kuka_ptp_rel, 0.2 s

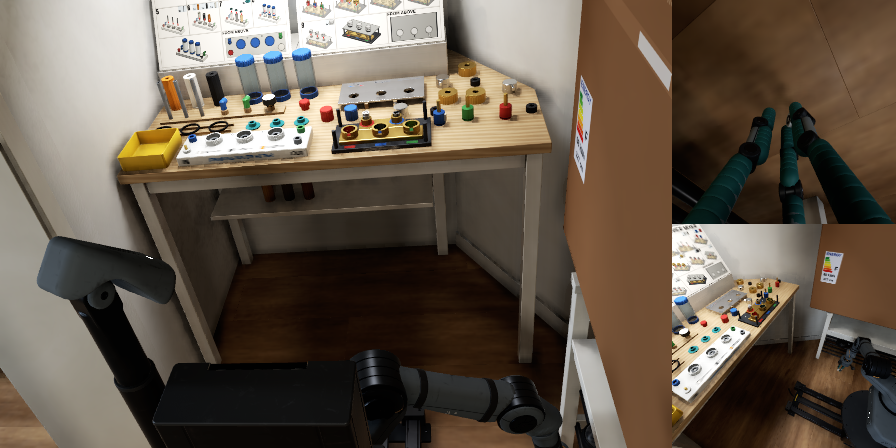R joints 31 49 107 60 11 10 -108, 266 -442 53, 5 -6 -100, -20 98 -7, 22. Torso joints 310. Base. Camera -534 -233 1632, 78 18 -60, 11 -98 -15

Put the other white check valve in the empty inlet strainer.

PTP_REL {A1 -4.40, A2 4.76, A3 -6.93, A4 9.22, A5 2.45, A6 -2.30, A7 1.79}
GRIP(20.0)
